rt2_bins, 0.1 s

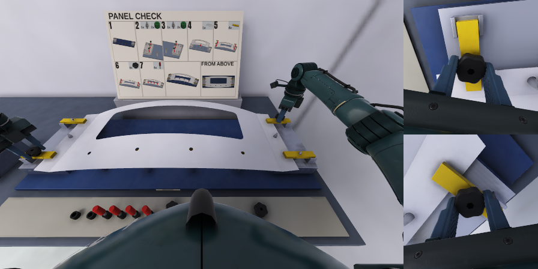R 612 -373 93, 0 -1 -100, 80 -60 0, 35. L 412 618 95, 0 0 -100, 95 -31 0, 35. Base. Head 0 46. Camera 110 -1 495, 70 0 -72, 0 -100 0

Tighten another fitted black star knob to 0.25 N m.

0 128 128 128 128 128 128 255 128 128 128 128 128 128 254 128 128 128 128 128
